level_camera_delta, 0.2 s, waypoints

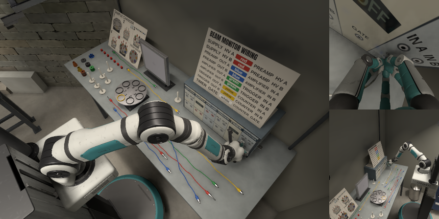R 323 982 405, 58 72 39, 49 8 -87, 6, tips 0 -10 144, 9 -4 143, 4 7 142, -5 15 145, -12 -8 145. Base. Camera 1064, -6 82 56, 100 7 0

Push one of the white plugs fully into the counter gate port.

R503499503500500500494t500505497i492503495m496493495r504486493l512509493
